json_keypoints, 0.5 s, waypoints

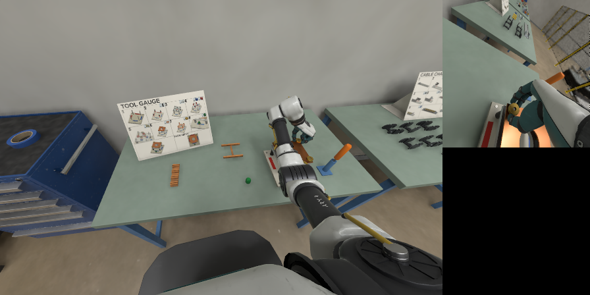R 504 -515 964, 0 0 -100, -34 -94 0, 21, tips 15 28 124, 24 64 126, 6 63 125, -10 43 56, -22 42 51. Base. Head -12 48. Camera 74 -22 1502, 65 -14 -75, -21 -98 0
{"arm": {"points": [503.8, -514.9, 1084.0, 511.1, -496.3, 964.0, 497.1, -534.6, 964.1], "thumb": [15.1, 27.7, 124.2], "index": [24.0, 63.9, 125.8], "middle": [5.6, 63.1, 125.3], "ring": [-10.0, 42.6, 55.9], "little": [-22.0, 42.1, 51.0]}, "base": [0.0, 0.0, 0.000], "head": [-0.210, 0.838]}

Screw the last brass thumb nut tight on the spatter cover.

{"arm": {"points": [505.5, -514.5, 1084.2, 490.1, -497.4, 964.2, 520.3, -532.8, 964.3], "thumb": [14.2, 25.2, 123.7], "index": [24.1, 67.1, 125.8], "middle": [5.6, 66.2, 125.3], "ring": [-10.3, 42.2, 56.3], "little": [-21.5, 41.7, 50.9]}, "base": [0.1, -0.1, 0.000]}
